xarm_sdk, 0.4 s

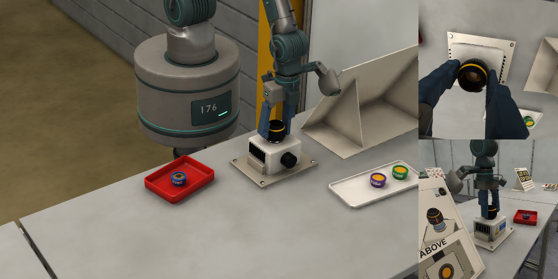R 485 38 110, 0 0 -100, 10 99 0, 55. Base. Camera 1738 -910 1082, -73 42 -54, 50 86 -1
arm.set_servo_cartesian([485.3, 38.4, 110.3, -179.8, -0.1, 174.2])
arm.set_gripper_position(518)
base.move(0.0, 0.0, 0.0)

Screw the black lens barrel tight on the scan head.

arm.set_servo_cartesian([489.0, 37.8, 110.1, -179.8, -0.1, 166.4])
arm.set_gripper_position(427)
base.move(-0.1, 0.2, 0.0)
